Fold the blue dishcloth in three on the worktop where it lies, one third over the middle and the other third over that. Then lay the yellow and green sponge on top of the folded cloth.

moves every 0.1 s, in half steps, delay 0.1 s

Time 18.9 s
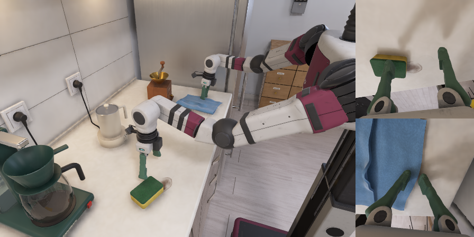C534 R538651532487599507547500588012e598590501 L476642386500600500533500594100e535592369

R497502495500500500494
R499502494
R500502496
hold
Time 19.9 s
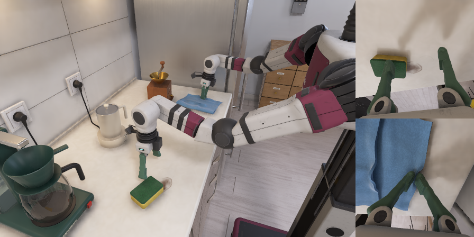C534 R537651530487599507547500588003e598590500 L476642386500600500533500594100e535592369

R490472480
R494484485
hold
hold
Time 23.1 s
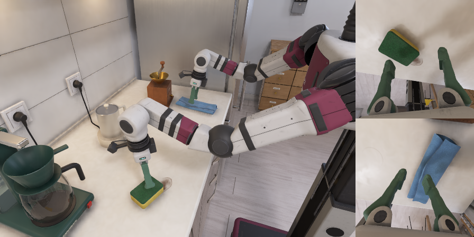C534 R520635495484599504534502594039e587596488 L475637373509599507469496595100e530590358

R500486472497464507505 L498498478502464492500
R500486472498466508500 L498498480501464495500
R501488474500470507500 L499496479501464495500
R502492480500478504500 L499496479502466492500
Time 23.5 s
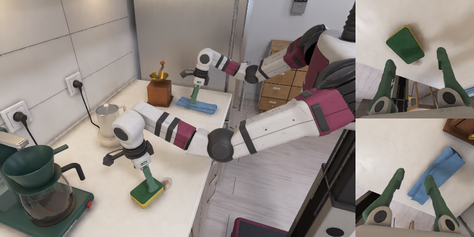C534 R520632489478597497507504600048e589597488 L475636368511599511443497582096e529590353

R502494487499486503500 L499496479500468493500
L499496487500476496500
L499498491501486497500
hold
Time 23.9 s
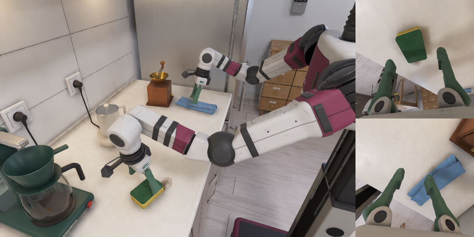C534 R520630486476597495495504600048e589598488 L475635364513598515424500565096e528589349

hold
L500500500500500500500
hold
L500500500
L501508502502500499500
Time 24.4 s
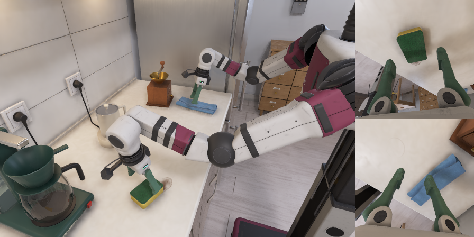C534 R520630486476597494495505600048e589598488 L474635364513598516423500564096e528589348

L503518501505500497500
L503534501506500494500
L503546501508500493500
L504546502
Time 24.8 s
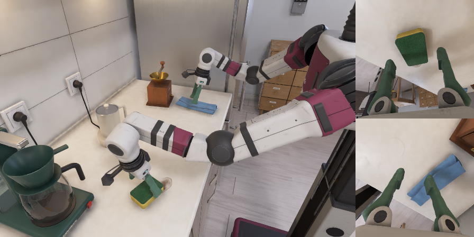C534 R520630486476597494495505600048e589598488 L475641364517597519423500564096e528588349

L504540502
L504530502
L504522502
L503512501
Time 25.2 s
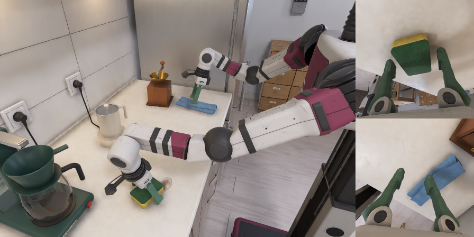C534 R520630486476597494495505600048e589598488 L476649364518596521423500564096e527587351

hold
hold
L499500498500502500460
L500500500500502500460
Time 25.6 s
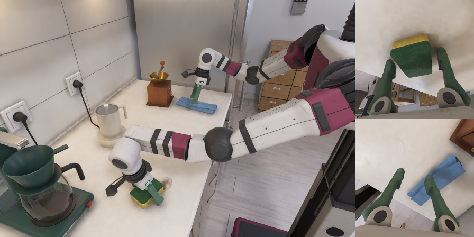C534 R520630486476597494495505600048e589598488 L476650364518596521424500565096e527587352

L500498500500500500460
hold
L500500500500500500460
L500500500500500500465
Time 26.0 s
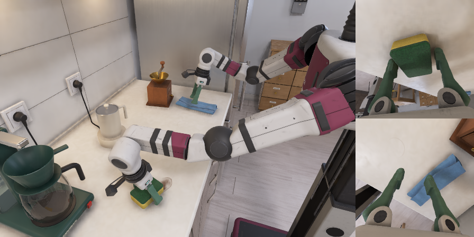C534 R520630486476597494495505600048e589598488 L476650364518596521424500565077e527587352

hold
hold
hold
hold
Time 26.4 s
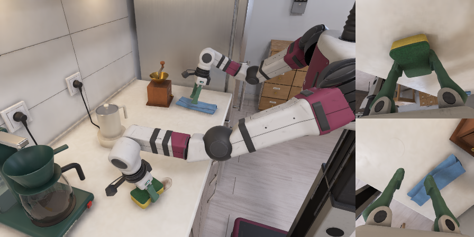C534 R520630486476597494495505600048e589598488 L476650364518596521424500565052e527587352

L502498499
L499488498
L498476497
L496458498
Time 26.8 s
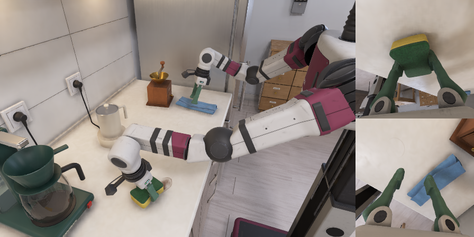C534 R520630486476597494495505600048e589598488 L476648364518596521424500565052e527587351

L498450497
L498466497
hold
L500498500
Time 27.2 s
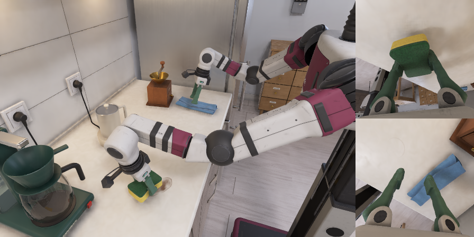C534 R520630486476597494495505600048e589598488 L475641363517596521424500565052e527587349

R500500500
L501500502
L504500514
L510500532
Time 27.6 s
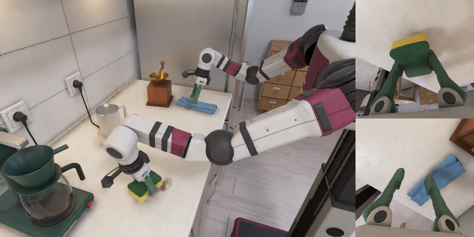C534 R520630486476597494495505600048e589598488 L475641364518596521424500565052e527587349

L518498557
L526498582499502498500
L532496597
L535492602500498500500
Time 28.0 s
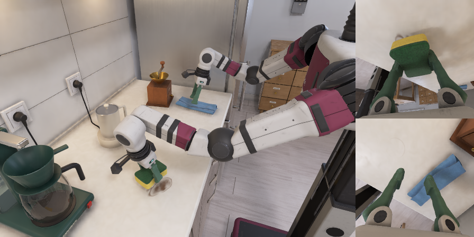C534 R520630486476597495495504600048e589598488 L479640378518596520424501565052e530590355

L536496604
L536502604502498499500
L535506605
L534510603
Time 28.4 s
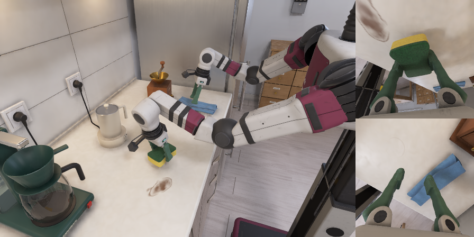C534 R520630486476597494495504600048e589598488 L487640402518596521423501564052e535592369

L536514595
L534518584
L526526559501502502500
L516532535
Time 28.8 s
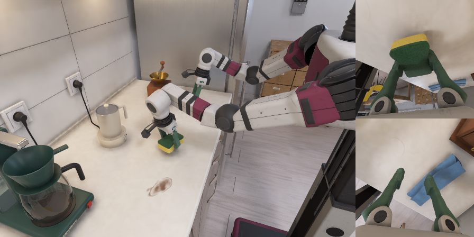C534 R520630486476597494495505600048e589598488 L495644422519596521423501564052e539589382

L506530515
L503526505
L501514502
L500504500
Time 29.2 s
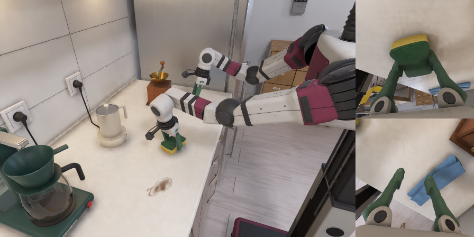C534 R520630486476597494495505600048e589598488 L496650425518596521424501565052e540586386

hold
hold
L500500500500500500540
hold
hold
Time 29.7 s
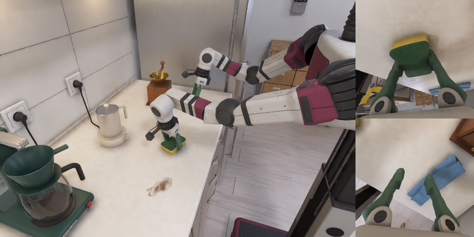C534 R520630486476597494495505600048e589598488 L496650425518596521424500565052e540586386

hold
hold
hold
hold
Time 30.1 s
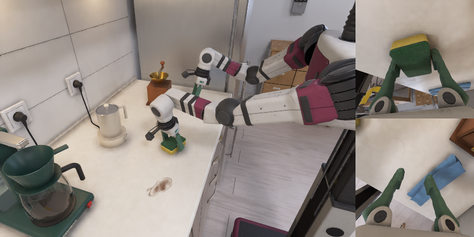C534 R520630486476597494495505600048e589598488 L496650425518596521424500565080e540586386

hold
hold
hold
L499496498
L499490498
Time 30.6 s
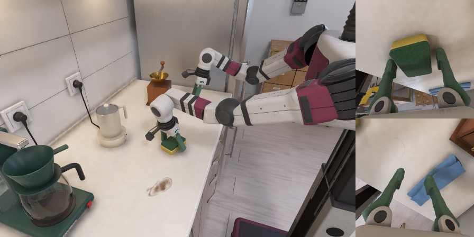C534 R520630486476597494495505600048e589598488 L496650425518596521424500565092e540586386

L497482499
L496472498
R497500495500498500505 L495464496
R492500484499494503500 L496462493
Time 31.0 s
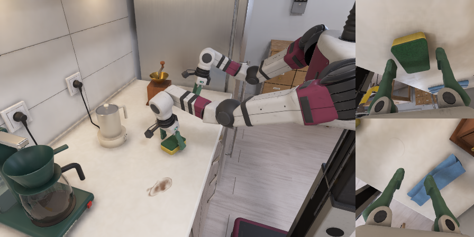C534 R520630486476597494495505600048e589598487 L495645425518596521424500565092e540587385

R484500465498486504513 L489464481
R473500444498478504500 L480468463
R466498423499472505523 L470478441
R461498411497470507500 L462494420499500498500
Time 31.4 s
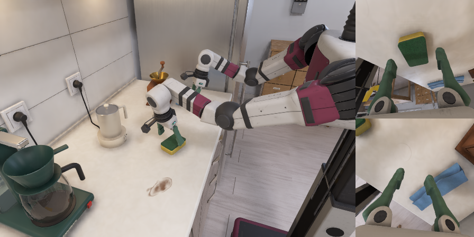C534 R516631477474596490482506598054e585600481 L492637419518596521424500565092e537588380

R460498410497468507521 L458504411
R461500411498466508500 L459504408
R462502413496466509509 L463500406
R463506415496466509500 L467496406
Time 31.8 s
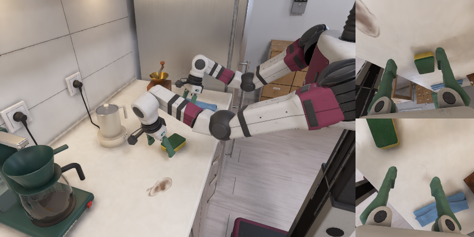C534 R507631456473594481457506590081e577600469 L483638399519596521424501565092e531588368

R466508416499466510506 L469494405
R469512416501466509500 L470492404
R471514420501468509504 L475490408
R478514427501472509500 L480488416
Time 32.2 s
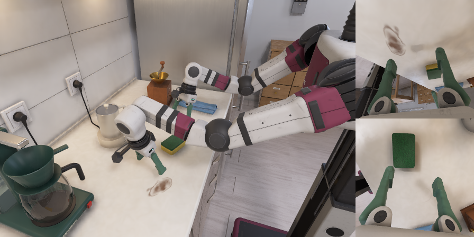C534 R499633438473593473435503576091e571598458 L476636378519596521424501565092e527586356

R485510444500478507500 L487488431
R493506465500484504500 L492492456501500502500
R496502481499492503500 L497496479
hold
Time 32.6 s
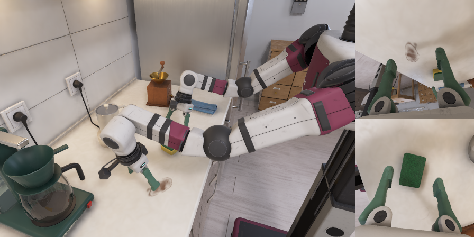C534 R496635426474592470424500565093e569597452 L474634365518596521424500565092e526585349

R500500500 L501498502
hold
hold
R502508499
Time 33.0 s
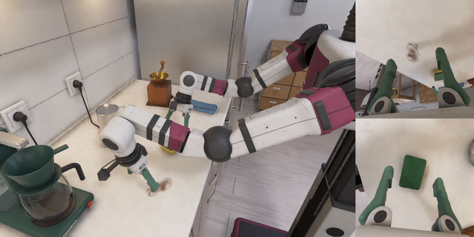C534 R496635426474591469424500565093e569597452 L474634365518596521424500565092e526585349

R501520497
R498536497
R497546495
R497546495
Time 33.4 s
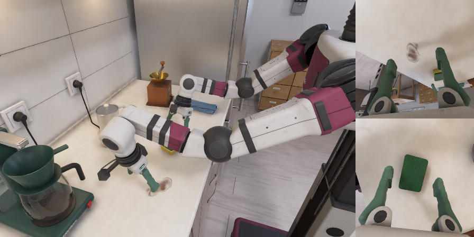C534 R496641426474591469424500565093e570598452 L474634364518596521424500565092e526585349

R497540495
R498530497
R499522498
R500512500
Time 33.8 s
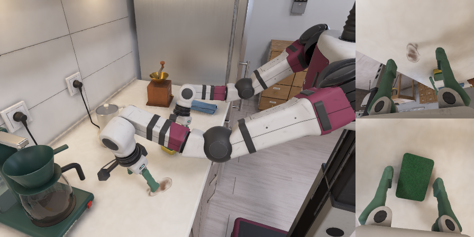C534 R495649424474591469424500565093e570597451 L474634364518596521424500565092e526585349

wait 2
R500498500500500500460
R500500500500500500460
R500500500500500500460
hold
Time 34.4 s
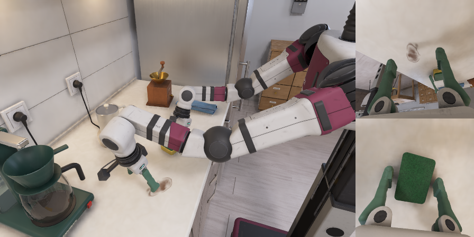C534 R495650424474591469424500565093e569597451 L474634364518596521424500565092e526585349

hold
R500498500500500500461
hold
hold
